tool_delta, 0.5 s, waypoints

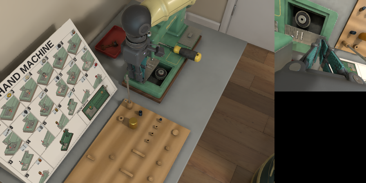R -7 763 606, 0 100 -1, -49 -1 -87, 8. Base. Camera 840, -1 82 57, 100 1 0

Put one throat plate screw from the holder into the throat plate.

R499500505500500500492 B500500500
